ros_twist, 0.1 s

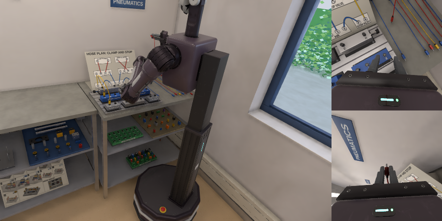R 592 -402 1249, 97 24 0, 7 -30 -95, 13. L 421 -164 972, 33 -47 -82, -82 -58 0, 40. Base. Camera -458 1032 1612, 43 -75 -51, -82 -56 14

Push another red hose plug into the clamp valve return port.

right_twist: {linear: {x: -0.003, y: -0.002, z: 0.045}, angular: {x: 0.00, y: 0.00, z: 0.00}}
right_gripper: {position: 0.000}
left_twist: {linear: {x: 0.000, y: 0.000, z: 0.000}, angular: {x: 0.00, y: 0.00, z: 0.00}}
left_gripper: {position: 0.040}
cmd_vel: {linear: {x: 0.000, y: 0.000}, angular: {z: 0.00}}
